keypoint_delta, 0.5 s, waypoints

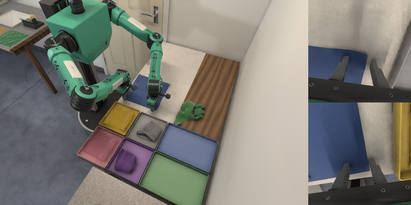R -198 997 831, 0 100 1, -42 1 -91, 43. L 0 997 737, 0 100 1, -42 1 -91, 47. Base. Camera 1013, 0 79 61, 100 0 0

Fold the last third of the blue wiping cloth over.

R502505504493500483508499515 L501505505510500518492501480 B500500500
